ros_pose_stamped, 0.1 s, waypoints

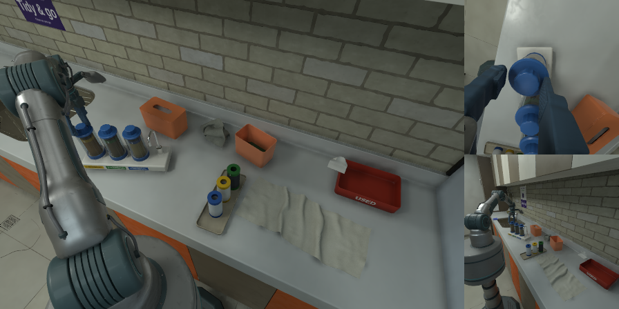R 377 642 208, 0 0 -100, 97 22 0, 58. Base. Camera 49 -263 901, 56 33 -76, 53 -85 1
pose: {position: {x: 0.3772, y: 0.6425, z: 0.2076}, orientation: {x: -0.623, y: -0.783, z: 0.000, w: 0.001}}
gripper: {position: 0.0583}
base: {forward: 0.0000, left: 0.0000, turn_left: 0.000}

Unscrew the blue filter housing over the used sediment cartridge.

pose: {position: {x: 0.3733, y: 0.6412, z: 0.2078}, orientation: {x: -0.620, y: -0.785, z: 0.000, w: 0.000}}
gripper: {position: 0.0451}
base: {forward: 0.0000, left: -0.0001, turn_left: 0.000}
